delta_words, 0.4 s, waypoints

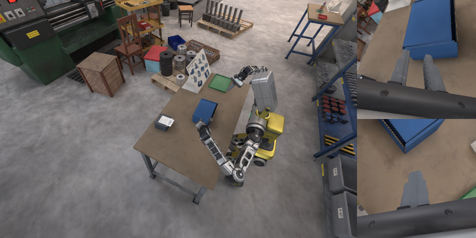R 460 875 1007, -51 85 -11, -60 -26 75, 0. L 193 904 673, 5 47 88, 75 56 -35, 24. Base. Camera 1081, 1 79 61, 100 -2 0

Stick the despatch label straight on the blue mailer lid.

R right 16 up 6 away 14 cw 2 L right 1 tipaway 0 B500500500
